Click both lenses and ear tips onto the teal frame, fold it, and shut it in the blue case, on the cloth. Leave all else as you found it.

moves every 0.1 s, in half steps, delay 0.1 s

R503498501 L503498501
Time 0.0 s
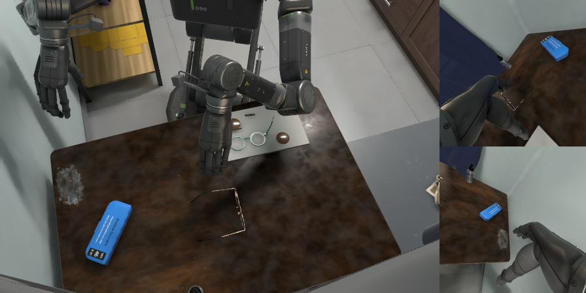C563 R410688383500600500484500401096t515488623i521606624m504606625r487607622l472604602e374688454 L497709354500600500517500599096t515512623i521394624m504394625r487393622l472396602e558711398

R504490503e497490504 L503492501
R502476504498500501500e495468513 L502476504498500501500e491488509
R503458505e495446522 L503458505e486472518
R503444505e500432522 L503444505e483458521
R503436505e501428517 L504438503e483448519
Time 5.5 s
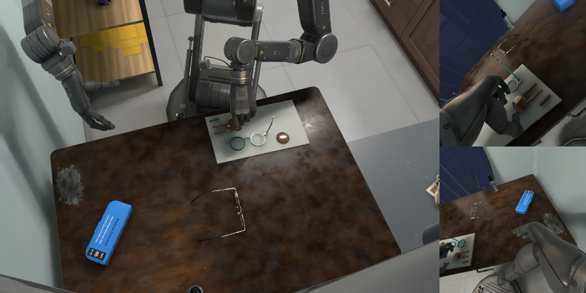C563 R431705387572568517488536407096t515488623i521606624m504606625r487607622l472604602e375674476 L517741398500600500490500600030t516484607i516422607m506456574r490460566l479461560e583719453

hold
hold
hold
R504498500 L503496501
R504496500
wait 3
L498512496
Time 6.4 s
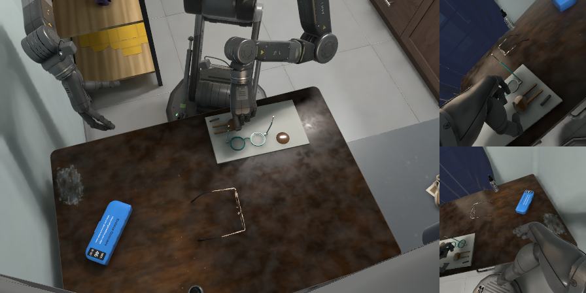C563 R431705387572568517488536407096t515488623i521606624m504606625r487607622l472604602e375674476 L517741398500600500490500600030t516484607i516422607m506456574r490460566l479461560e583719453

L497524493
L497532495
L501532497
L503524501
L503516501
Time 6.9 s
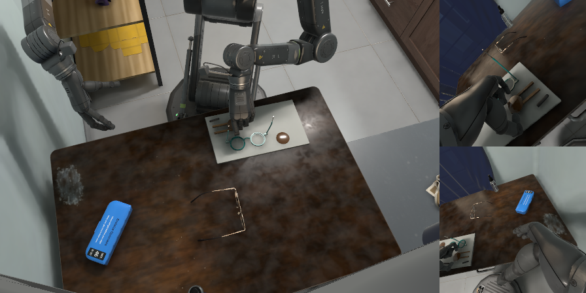C563 R431705387572568517488536407096t515488623i521606624m504606625r487607622l472604602e375674476 L516747397500600500490500600030t516484607i516422607m506456574r490460566l479461560e583719455

L502506499
hold
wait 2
Lt501496499i501505500
L501500502
Lt501495499
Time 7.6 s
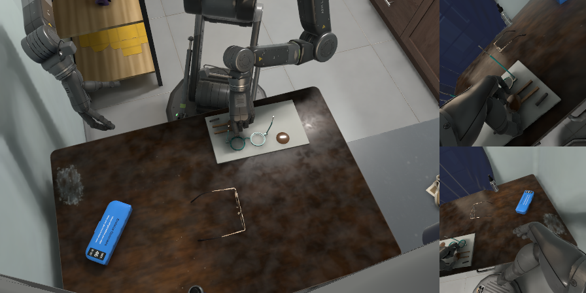C563 R431705387572568517488536407096t515488623i521606624m504606625r487607622l472604602e375674476 L516748397500600500490500600029t516483607i516423607m506456574r490460566l479461560e583720455

Lt500496500i500505501
Lt500497500
Lt500501500i500501500
Lt500499499i500502498m500500498r500500498l500500498
Lt500497499i500503498m500500497r500500497
L502492499t500496499m500500497l501500497
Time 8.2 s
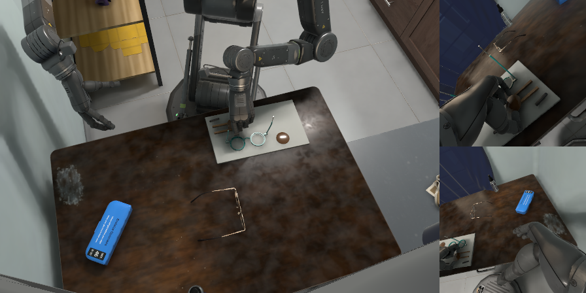C563 R431705387572568517488536407096t515488623i521606624m504606625r487607622l472604602e375674476 L516748397500600500490500600023t516480606i517428607m506456574r490460566l479461559e583720456

L502476499i500504499m500500497r500500497
L504466489499498503500m500500497r500500497l501500498e498492481
L508464474498494501500m500500497l500500498
L511472453500488500500i501505499m500500497r500500497l500500498
L512480437502484499500
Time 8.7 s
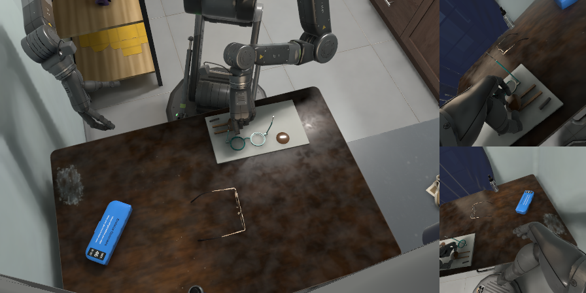C563 R431705387572568517488536407096t515488623i521606624m504606625r487607622l472604602e375674476 L516743395500600499489501599022t516479606i517428607m506456568r490460561l479461556e583719453

L512490432500484500500m500500497r500499498l500499498
L511502444500488500500
L508512461500492500500
L506522480m500499499r499499499l500499499
L504520494498498501500
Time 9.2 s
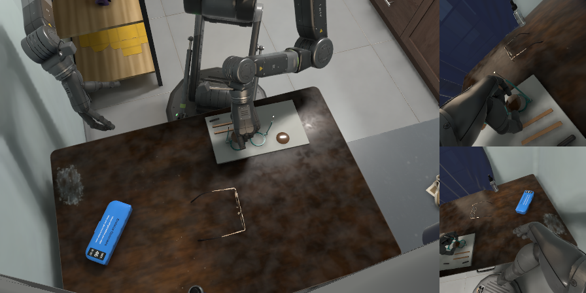C563 R431705386572568517488536407096t515488623i521606624m504606625r487607622l472604602e375674476 L519742381500600500478500598022t516479606i517428608m506456565r491459559l479460553e577717446

L503512501
hold
R503498501
hold
L501500502
L503508501
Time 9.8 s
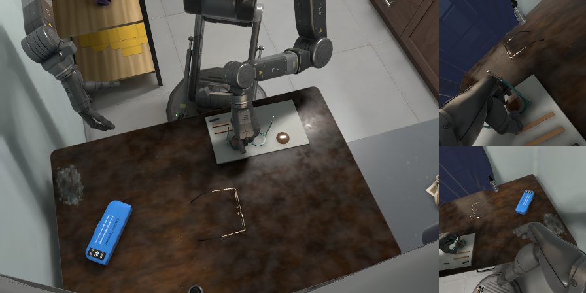C563 R431705387572568517488536407096t515488623i521606624m504606625r487607622l472604602e375674476 L519745380500600499477501597023t516479606i517428608m506455564r490458558l478459552e577718447

L502514499
L502516499
L500512500
L501508502
hold
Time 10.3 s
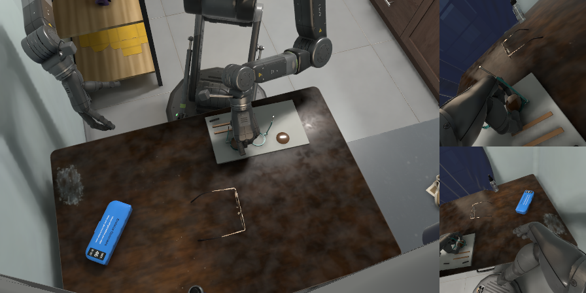C563 R431705387572568517488536407096t515488623i521606624m504606625r487607622l472604602e375674476 L518748380500600500477500597023t516479606i517428608m506455564r490458558l478459552e577718448

hold
hold
Li500504499
Lt500499500i500501500
Lt500501500i500499500
L502498499t500502500
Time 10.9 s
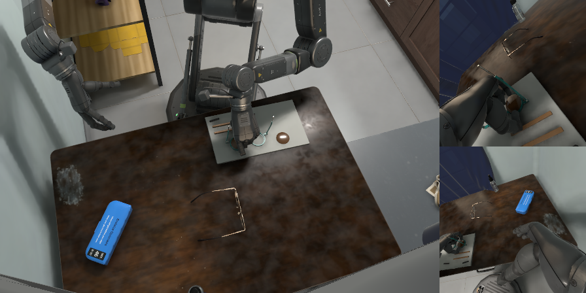C563 R431705387572568517488536407096t515488623i521606624m504606625r487607622l472604602e375674476 L518749380500600499477500597023t516479607i517428608m506455564r490458558l478459552e577718448

Lt499503500i500497500
Lt499503500i499496500m500501504r500501503l500501502
Lt500502500m500500506r500501504l500500503
L503498501m500500506l500500503
Lm500500506r500500504l500500503
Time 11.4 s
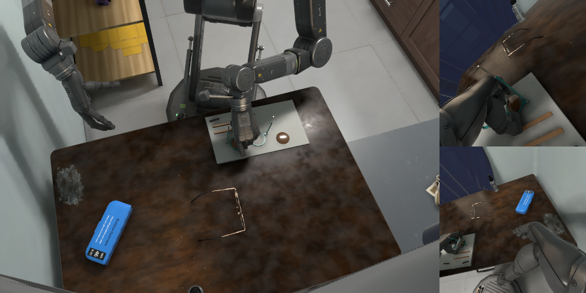C563 R431705387572568517488536407096t515488623i521606624m504606625r487607622l472604602e375674476 L518749380500600499477500597028t516483607i516424608m506456569r490459561l478459555e577718448

hold
L503496501
L503492501m500500501r500500502l500500501
L503488501
L501488502
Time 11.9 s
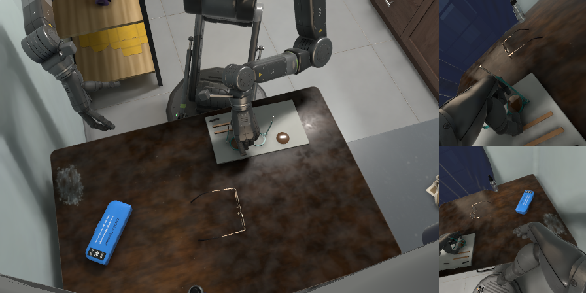C563 R431705387572568517488536407096t515488623i521606624m504606625r487607622l472604602e375674476 L519748380500600499477500597028t516483607i516423608m506456574r490459565l478459558e577718448

Ll501501501
hold
hold
L502500499t500497500i500503500l500501501
Lt501492500i501509500
Lt501491500i501507500
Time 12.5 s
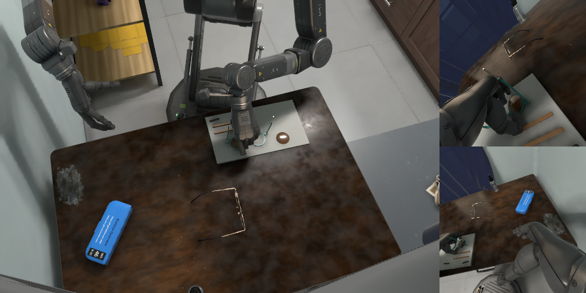C563 R431705387572568517488536407096t515488623i521606624m504606625r487607622l472604602e375674476 L519747380500600499477500597026t516481607i516425608m506456574r490459566l478461559e577718447

Lt500496499i500503499r500500499l501500499
Lt500503500i500502500r500501500l501500500
Lt500499500i500505500
Lr500500501l500500501
Li500503500
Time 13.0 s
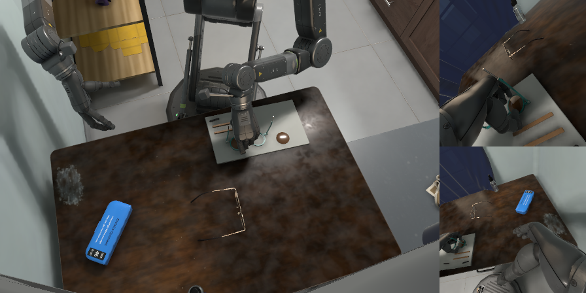C563 R431705387572568517488536407096t515488623i521606624m504606625r487607622l472604602e375674476 L519747380500600499477501597016t517476607i517433608m506456574r490460566l479461559e577718447

Lt501496500i500501500
Lt500498499i500503499
Lt501493497i502508496m500500498r500500497l500500498
Lt500499500i500501500m500500501r500500499l501500500
Li499497501m500500501r500500501
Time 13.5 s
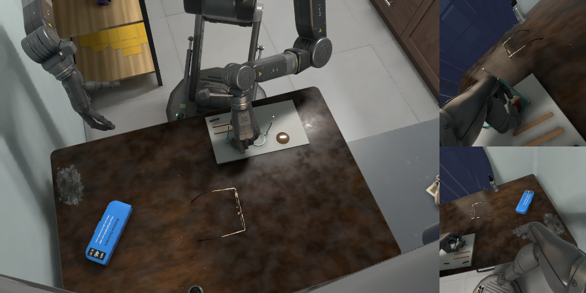C563 R431705387572568517488536407096t515488623i521606624m504606625r487607622l472604602e375674476 L519747380500600499477500597007t517469605i519440606m506456573r490460565l479461559e577718447

L503500501r500500501l500500501
L505504502e505498497
L505508502e506498499
L503510501e504498500
L501512502
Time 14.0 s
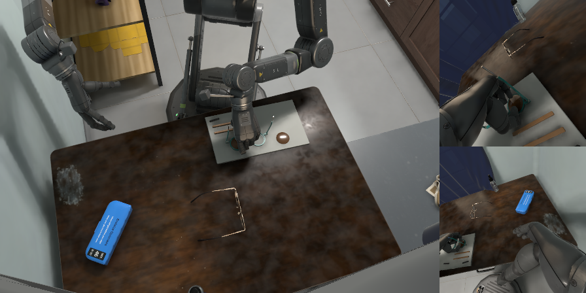C563 R431705387572568517488536407096t515488623i521606624m504606625r487607622l472604602e375674476 L519748380500600499477501597011t517471606i517435608m506456574r490460566l478461560e578718447

L503512501
L503510501
Li500500501
hold
hold
L504486503502502499500t500504501i499495502
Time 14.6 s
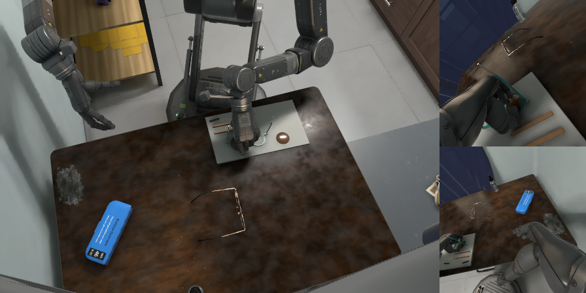C563 R431705387572568517488536407096t515488623i521606624m504606625r487607622l472604602e375674476 L519749380500600499477501597010t517471606i518436607m506456574r490460566l478461560e578718448

L508462503502508499500t499510501i498488501
L517426503500518500500t498514501i498484500
L529404504500528500500t499509500i499491499
L543386506500536500500e563460470
L555384509502544499500i500501500
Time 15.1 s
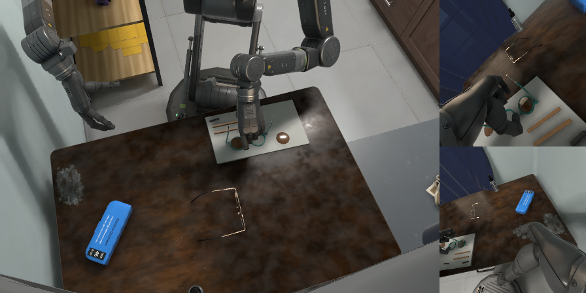C563 R431705387572568517488536407096t515488623i521606624m504606625r487607622l472604602e375674476 L522735381500600499490501599031t516484607i516421608m506456574r490460566l478461560e583715445

L568394512502548499500
L573416514503548501500
L577448512503546501500
L577480512502544499500
L578520514502544499500
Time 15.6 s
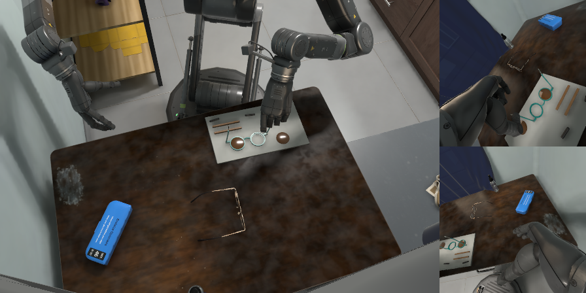C563 R431705387572568517488536407096t515488623i521606624m504606625r487607622l472604602e375674476 L538716383500600500528500596030t516484607i516422608m506456574r490460566l478461560e603703443

L575552513500544500500
L565582511501542502500
L553596508501538502500
L534594506500528500500
L519584502500518500500
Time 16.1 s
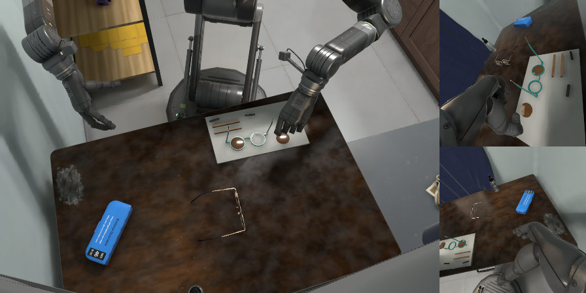C563 R431705387572568517488536407096t515488623i521606624m504606625r487607622l472604602e375674476 L554732386501600501559499581030t516484607i516422608m506456574r490460566l478461560e622692459

L505564502
L501548502
L500524500
L500508500
hold
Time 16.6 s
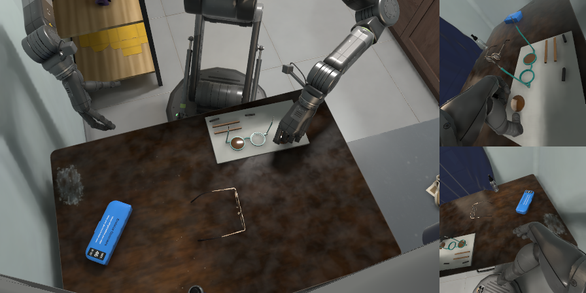C563 R431705387572568517488536407096t515488623i521606624m504606625r487607622l472604602e375674476 L555744386500600501563499578030t516484607i516422608m506456574r490460566l478461560e622694462

hold
hold
hold
L498500501
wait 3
L498500496498502501500
L495504494
L495516494498502501500
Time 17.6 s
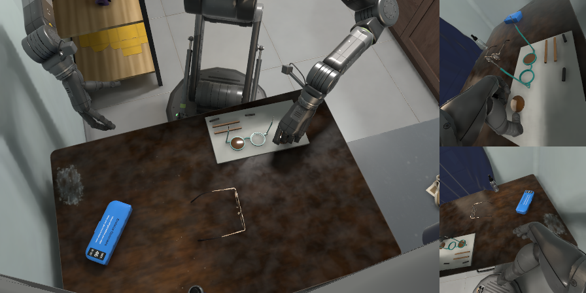C563 R431705387572568517488536407096t515488623i521606624m504606625r487607622l472604602e375674476 L555744386500600500563500577030t516484607i516422608m506456574r490460566l478461560e622694462

L498526496
L500528500
L500522500
L500512500
hold
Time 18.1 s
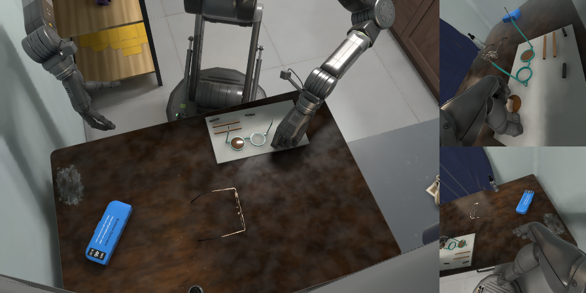C563 R431705387572568517488536407096t515488623i521606624m504606625r487607622l472604602e375674476 L554750385500600500564500577030t516484607i516422608m506456574r490460566l478461560e620696463

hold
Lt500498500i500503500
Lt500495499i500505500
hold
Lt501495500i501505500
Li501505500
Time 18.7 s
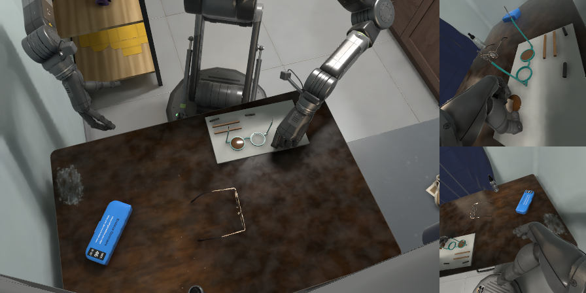C563 R431705387572568517488536407096t515488623i521606624m504606625r487607622l472604602e375674476 L554750385500600500564500577024t516480606i516426608m506456574r490460566l478461560e620697463

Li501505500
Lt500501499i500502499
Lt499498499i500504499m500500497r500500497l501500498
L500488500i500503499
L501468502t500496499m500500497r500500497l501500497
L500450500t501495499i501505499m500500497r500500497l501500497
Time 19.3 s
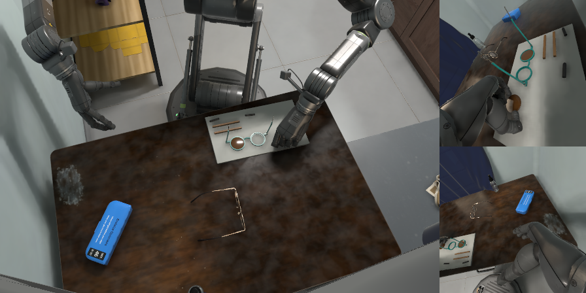C563 R431705387572568517488536407096t515488623i521606624m504606625r487607622l472604602e375674476 L554749385500600500564500577023t516479607i517428608m506456571r490460563l479461558e620696463

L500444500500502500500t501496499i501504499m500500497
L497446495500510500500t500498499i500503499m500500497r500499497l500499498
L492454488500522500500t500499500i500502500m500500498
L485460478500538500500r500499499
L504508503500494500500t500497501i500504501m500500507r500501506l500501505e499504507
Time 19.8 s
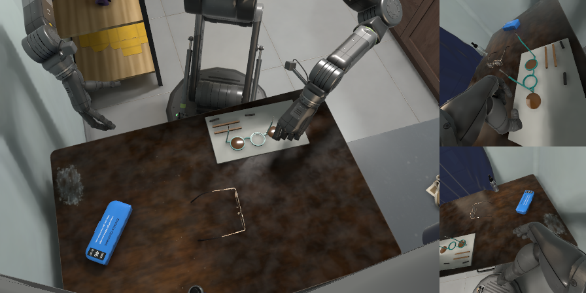C563 R431705387572568517488536407096t515488623i521606624m504606625r487607622l472604602e375674476 L553737384500600500571500571017t517476606i517432607m506456567r490459560l479460554e622692459

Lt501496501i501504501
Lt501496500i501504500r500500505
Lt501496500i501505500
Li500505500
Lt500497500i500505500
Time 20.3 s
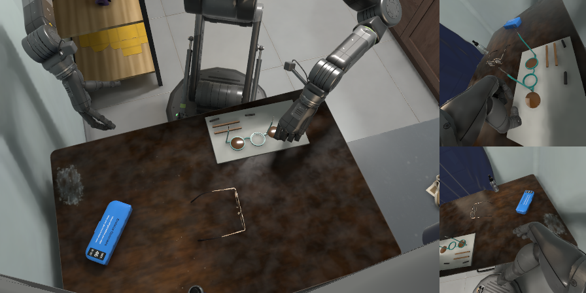C563 R431705387572568517488536407096t515488623i521606624m504606625r487607622l472604602e375674476 L554739384500600499567500575009t518471607i518438608m506456574r490460566l479461559e622692460

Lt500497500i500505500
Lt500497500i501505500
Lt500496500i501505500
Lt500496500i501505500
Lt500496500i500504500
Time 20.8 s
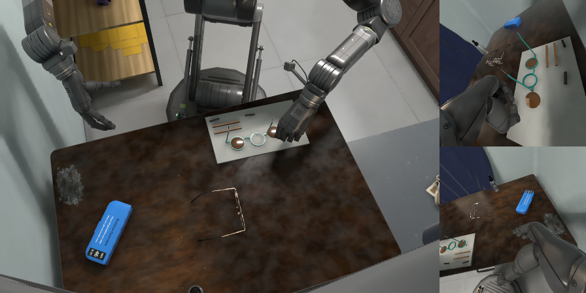C563 R431705387572568517488536407096t515488623i521606624m504606625r487607622l472604602e375674476 L554739384500600499567500575000t518466607i519446608m506456574r490460566l479461559e622692460

Lt500497500
L499496503500496500500t500504500i499490500
L499488503501488502500t499510500i498484499
L495482504501476502500t499515499i498484499
L494482507500460504500t498515501i497482500
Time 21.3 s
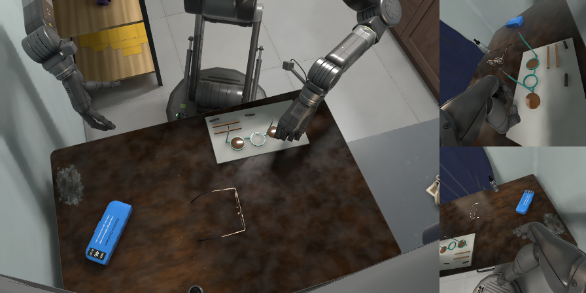C563 R431705387572568517488536407096t515488623i521606624m504606625r487607622l472604602e375674476 L554738385500600500563500578009t517470607i518437608m506456574r490460566l479461559e622692460

L490486511500446504500i498488500
L487488515501436506500t499507501
L484490514502432504500
L484492514503430505500
L484494514503432505500t500501499
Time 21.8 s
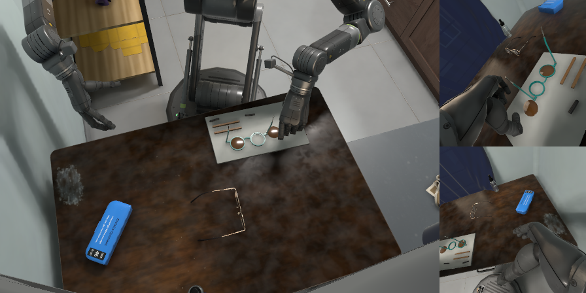C563 R431705387572568517488536407096t515488623i521606624m504606625r487607622l472604602e375674476 L551735387496600500520501598030t516484608i516422608m506456574r490460566l479461559e616702465

L487496515503434505500
L487498515502442504500
L488502512501450502500
L493510508501464502500
L497524504500478500500
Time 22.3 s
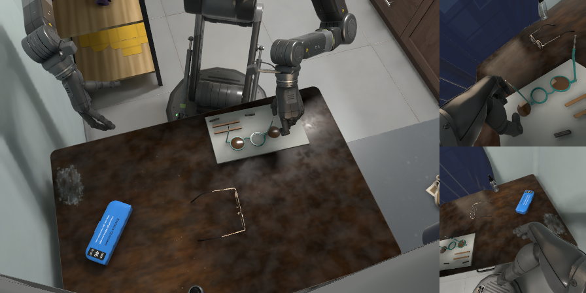C563 R431705387572568517488536407096t515488623i521606624m504606625r487607622l472604602e375674476 L548735390492600497472500596030t516484607i516422608m506456574r490460566l479461559e600715467

L501536502500488500500
L501542502
L501534502
hold
hold
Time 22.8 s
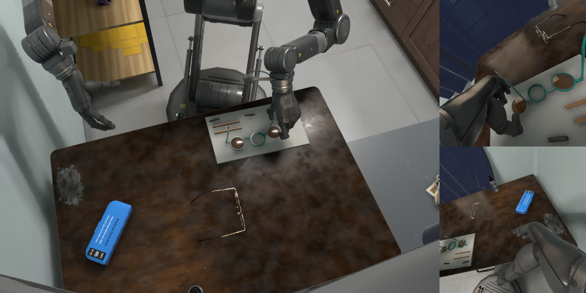C563 R431705387572568517488536407096t515488623i521606624m504606625r487607622l472604602e375674476 L547743391492600497464500593030t516484607i516422608m506456574r490460566l479461559e596718470

hold
L502510499
L502522499
L502532499
L502530499
L502524499
